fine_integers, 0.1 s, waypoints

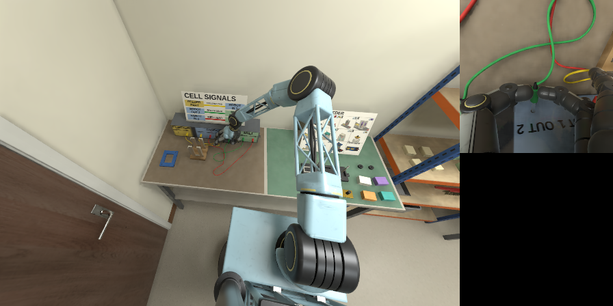R 719 352 42, 5 21 -98, -14 97 21, 5, tips 0 -17 157, 30 95 176, 0 11 159, -30 95 176. Camera 9 216 1009, 54 9 -84, 17 -98 0
71928,35232,4173,-2110,30541,3270,475,0,-1684,15653,3034,9486,17595,0,1121,15894,-3034,9463,17611

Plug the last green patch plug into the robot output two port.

73526,35491,4173,-2439,30556,3267,0,0,-59,14700,3034,9524,17564,0,-1531,14056,-3034,9430,17625
